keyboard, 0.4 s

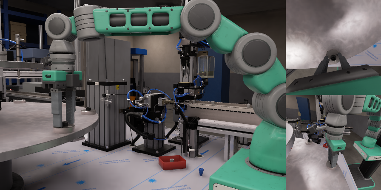R -225 139 689, 0 100 0, 41 0 91, 40. Camera 1169, 0 9 100, 100 -1 0

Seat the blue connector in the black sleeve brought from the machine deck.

> d25 r30 w19 e1
